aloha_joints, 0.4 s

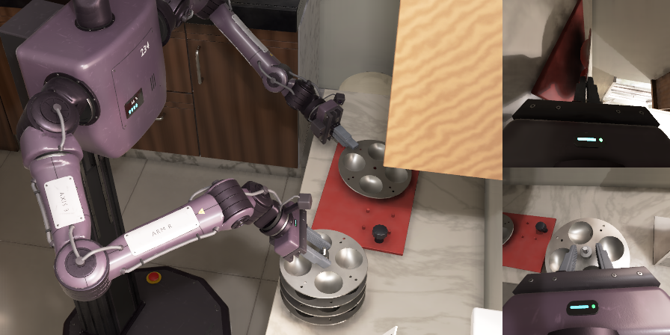R joints 56 46 -65 107 -49 -40 -80, 589 -93 150, 65 26 -72, 37 -93 0, 36. L joints -24 63 -16 95 12 24 -38, 503 346 51, 87 -46 -20, 18 -9 98, 2. Torso joints 780. Base. Camera 931 -1078 1387, -33 65 -69, 91 41 -4
[-0.413, 1.092, -0.286, 1.654, 0.206, 0.420, -0.668, 0.02, 0.981, 0.798, -1.131, 1.873, -0.851, -0.705, -1.402, 0.32, 0.780, 0.000, 0.000, 0.000]

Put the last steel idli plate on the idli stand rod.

[-0.513, 1.200, -0.195, 1.808, 0.231, 0.327, -0.603, 0.00, 1.000, 0.910, -1.063, 2.023, -1.002, -0.648, -1.284, 0.32, 0.780, 0.000, 0.000, 0.000]
